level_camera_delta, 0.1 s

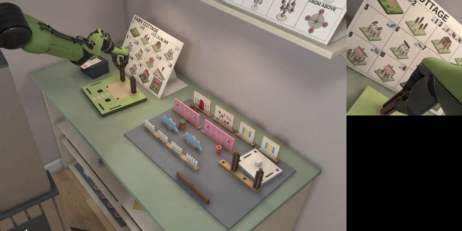R -254 924 1490, 3 100 0, 83 -3 55, 4, tips 16 33 124, 15 60 125, 7 44 63, -10 42 56. Base. Camera 1859, 1 64 77, 100 -1 0

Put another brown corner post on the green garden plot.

R500503500500500500496t502520493i503481492m500500500r500500500 B500500500
